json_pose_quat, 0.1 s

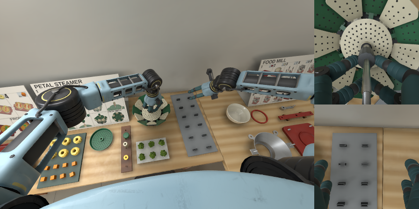R 495 -320 174, 42 2 -91, 4 -100 0, 112, tips 18 -66 131, 19 65 131, -19 65 132, -19 -65 131. L 475 -45 121, 0 0 -100, 53 -85 0, 19, tips 19 17 130, 19 -18 130, -19 -5 126, -19 6 126. Base. Head -9 57. Camera 123 -13 705, 53 -8 -84, -15 -99 0
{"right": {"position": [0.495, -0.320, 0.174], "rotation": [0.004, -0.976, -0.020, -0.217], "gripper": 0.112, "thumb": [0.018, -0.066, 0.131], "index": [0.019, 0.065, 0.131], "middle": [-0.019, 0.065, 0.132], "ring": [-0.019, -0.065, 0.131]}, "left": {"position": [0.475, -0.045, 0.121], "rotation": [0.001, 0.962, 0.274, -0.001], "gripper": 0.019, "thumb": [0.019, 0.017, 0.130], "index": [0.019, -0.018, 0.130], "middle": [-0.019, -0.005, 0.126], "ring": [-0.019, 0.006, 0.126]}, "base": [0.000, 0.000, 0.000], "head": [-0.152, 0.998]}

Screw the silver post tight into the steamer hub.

{"right": {"rotation": [0.003, -0.976, -0.020, -0.217], "index": [0.019, 0.066, 0.132], "middle": [-0.019, 0.066, 0.131], "ring": [-0.019, -0.066, 0.132]}, "left": {"position": [0.473, -0.040, 0.119], "rotation": [0.000, 0.987, 0.163, -0.001], "gripper": 0.004, "thumb": [0.019, 0.001, 0.124], "index": [0.019, 0.007, 0.119], "middle": [-0.019, 0.006, 0.120], "ring": [-0.019, -0.006, 0.120]}, "head": [-0.150, 0.998]}
